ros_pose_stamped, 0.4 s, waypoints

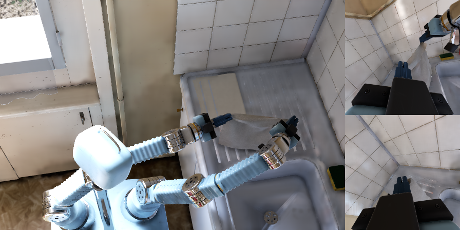R 79 -733 1114, 71 -63 -32, -71 -61 -35, 2. L 134 -499 1109, 27 -96 3, -80 -24 -54, 2. Camera -719 -84 2672, 49 -12 -86, -18 -98 3
right_pose: {position: {x: 0.0793, y: -0.7333, z: 1.1142}, orientation: {x: 0.690, y: -0.430, z: 0.574, w: 0.100}}
right_gripper: {position: 0.0023}
left_pose: {position: {x: 0.1345, y: -0.4986, z: 1.1091}, orientation: {x: 0.415, y: -0.561, z: 0.671, w: 0.251}}
left_gripper: {position: 0.0019}

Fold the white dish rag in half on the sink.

right_pose: {position: {x: 0.1462, y: -0.7556, z: 1.0742}, orientation: {x: 0.717, y: -0.406, z: 0.559, w: 0.089}}
right_gripper: {position: 0.0055}
left_pose: {position: {x: 0.1818, y: -0.5173, z: 1.0691}, orientation: {x: 0.450, y: -0.572, z: 0.650, w: 0.219}}
left_gripper: {position: 0.0000}
